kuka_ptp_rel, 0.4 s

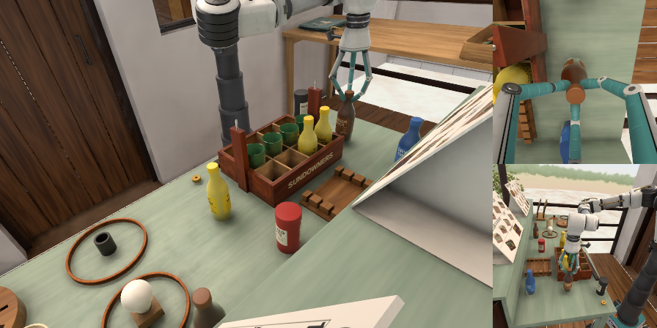R joints 64 43 -72 108 71 -95 21, 555 -185 162, 0 0 -100, 77 64 0, 17, tips 0 -14 198, 13 8 199, -14 9 199. Torso joints 492. Base. Camera 719 -1056 566, -43 67 -60, 87 48 -9

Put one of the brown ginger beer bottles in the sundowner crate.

PTP_REL {A1 4.34, A2 0.70, A3 2.88, A4 -4.19, A5 4.10, A6 -3.54, A7 -4.98}
GRIP(38.6)
SET_thumb({thumb_x 0.0, thumb_y -0.8, thumb_z 1.4})
